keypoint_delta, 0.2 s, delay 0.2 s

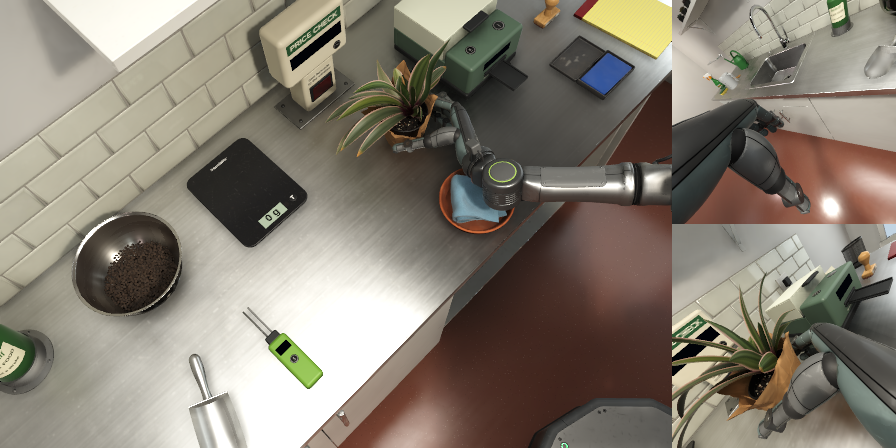R 72 1036 717, -89 29 34, 36 0 93, 114, tips 18 -13 147, 25 122 149, 4 125 149, -15 125 145, -32 119 124. L -79 884 -273, 0 100 0, 100 0 -2, 114, tips 18 13 147, 25 -124 148, 5 -124 149, -15 -125 145, -33 -123 122. Camera 2009, -7 90 42, 100 8 0

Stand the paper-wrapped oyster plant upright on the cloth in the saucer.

R498499501501502500501502500t500500500i500498500m500495500r500497500l499496503 L500500500500500500500500500
